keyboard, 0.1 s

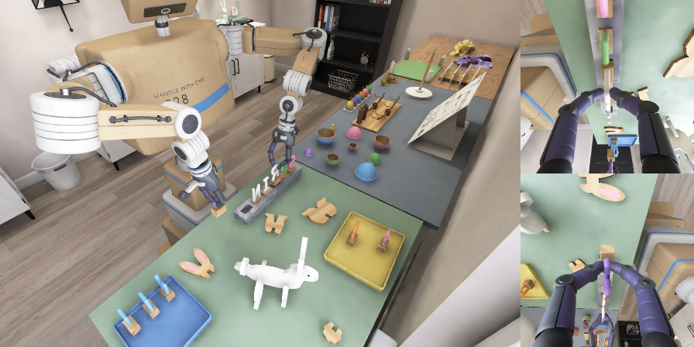R -149 600 552, 10 99 13, -78 0 62, 4, tips 0 -11 146, 0 10 147. L 48 660 791, -20 96 -20, 77 2 -64, 5, tips 0 11 146, 0 -11 147. Base. Camera 1547, -2 66 75, 100 2 0

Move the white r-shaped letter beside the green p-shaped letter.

R> x4 index 0 1 1 L> f2 x5
